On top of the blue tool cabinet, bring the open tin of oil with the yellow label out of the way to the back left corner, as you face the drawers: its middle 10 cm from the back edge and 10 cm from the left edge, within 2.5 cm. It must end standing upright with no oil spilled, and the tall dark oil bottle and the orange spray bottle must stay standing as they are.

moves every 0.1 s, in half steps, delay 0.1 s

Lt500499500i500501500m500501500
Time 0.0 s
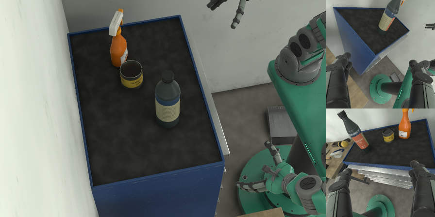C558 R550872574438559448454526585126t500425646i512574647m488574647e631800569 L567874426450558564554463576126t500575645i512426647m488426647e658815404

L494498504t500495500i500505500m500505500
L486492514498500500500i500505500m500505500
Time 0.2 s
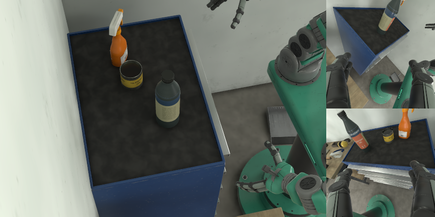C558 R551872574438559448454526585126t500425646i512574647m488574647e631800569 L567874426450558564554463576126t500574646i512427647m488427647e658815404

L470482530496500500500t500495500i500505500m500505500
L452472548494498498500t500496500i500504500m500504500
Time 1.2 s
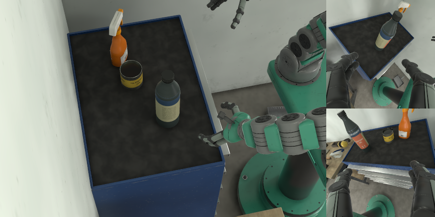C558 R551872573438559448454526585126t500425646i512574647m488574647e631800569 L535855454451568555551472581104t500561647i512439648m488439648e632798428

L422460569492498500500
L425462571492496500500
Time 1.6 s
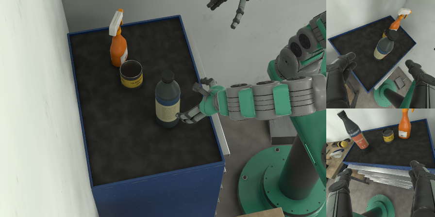C558 R551872574438559448454526585126t500425646i512574647m488574647e631800569 L519846469452573549550477583114t500566645i512436646m488436646e617794443

L423472575490496502500
L423480577490496502500
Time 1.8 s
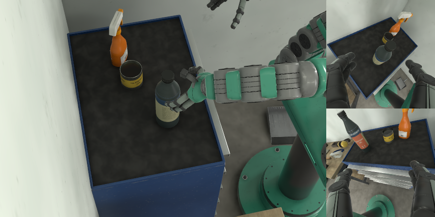C558 R551872574438559448454526585126t500425646i512574647m488574647e631800569 L510843477452575546549479585115t500567645i512435646m488435646e609793450

L425488581490496500500
L429494583490496500500
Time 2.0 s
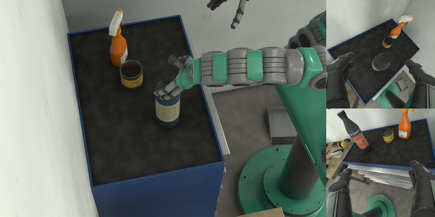C558 R551872573438559448454526585126t500425646i512574647m488574647e631800569 L502841486452577542548483586115t500567645i512435646m488435646e600794458

L431506585490496500500
L435516586490494502500
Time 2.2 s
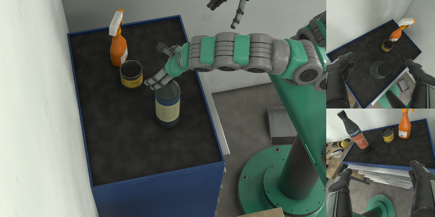C558 R551872574438559448454526585126t500425646i512574647m488574647e631800569 L495841495452579538547486587115t500567645i512435646m488435646e592797465

L441532586490492502500
L447544586490492502500
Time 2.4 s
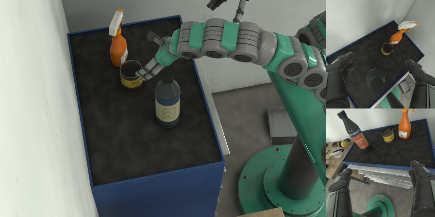C558 R551872573438559448454526585126t500425646i512574647m488574647e631800569 L488843504452581534545490589115t500567645i512435646m488435646e584801472

L457560580490492502500
L469570576492492502500
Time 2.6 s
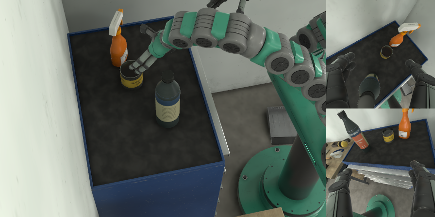C558 R551872574438559448454526585126t500425646i512574647m488574647e631800569 L482848514451582529543494590115t500567645i512435646m488435646e578806479

L478584566494490502500
L486592556494488504500
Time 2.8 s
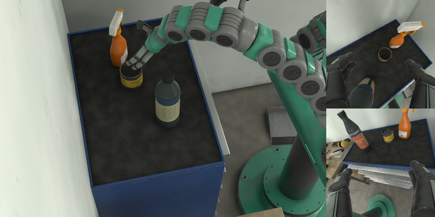C558 R551872573438559448454526585126t500425646i512574647m488574647e631800569 L479856522450583525540496592115t500567645i512435646m488435646e574811486

L498598546494488504500
L508604538496488506500
